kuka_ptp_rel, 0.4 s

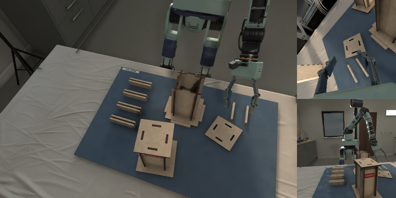R joints -39 48 3 119 43 -34 19, 520 307 122, 67 13 -73, -26 -88 -39, 83. Torso joints 387. Base. Camera 999 157 838, -47 -25 -85, -36 93 -8

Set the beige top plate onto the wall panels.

PTP_REL {A1 8.09, A2 0.18, A3 -0.68, A4 -8.66, A5 -2.02, A6 20.72, A7 -1.89}
GRIP(94.9)
